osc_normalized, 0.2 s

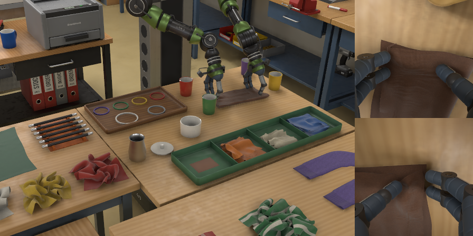R 328 -14 18, -4 0 -100, -100 7 4, 29, tips 0 -24 145, 12 23 146, -12 23 147. L 375 188 17, -2 7 -100, 100 3 -2, 58, tips 0 37 145, 12 -38 147, -12 -38 146. Base. Camera 1861 -1159 1003, -73 46 -50, 52 85 1

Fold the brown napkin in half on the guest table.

[0.000, 0.000, 0.000, 0.000, 0.000, 0.000, 0.49, 0.000, 0.000, 0.000, 0.000, 0.000, 0.000, 0.000, 0.000, 0.000, -0.022, -0.001, -0.001, 0.000, 0.000, 0.000, -0.13, 0.000, 0.000, 0.002, 0.000, 0.000, 0.000, 0.000, 0.003, 0.004, 0.000, 0.000, 0.000]
